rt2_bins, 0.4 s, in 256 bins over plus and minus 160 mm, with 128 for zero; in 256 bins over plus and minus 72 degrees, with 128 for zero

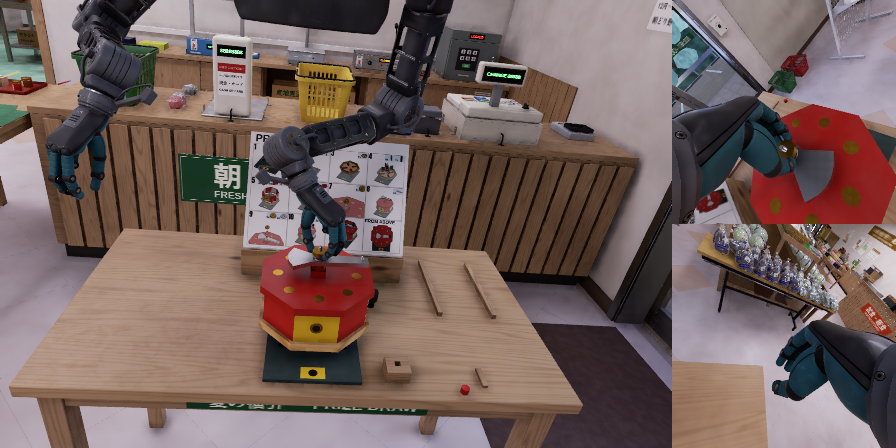R 387 -342 1142, 0 0 -100, 92 -38 0, 22, tips 15 29 124, 24 66 126, 7 65 125, -10 41 66. L 293 85 1014, 0 0 -100, -39 -92 0, 24, tips 15 -27 124, 24 -65 125, 6 -66 125, -10 -41 65. Base. Camera 1110 123 1516, -88 -1 -47, -7 99 10

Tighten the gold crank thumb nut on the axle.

0 128 128 128 128 128 128 197 128 128 128 128 128 128 128 128 128 128 128 128 128 128 128 128 128 106 230 128 128 128 128 129 128 128 129 128 128 128 126 128 128 128
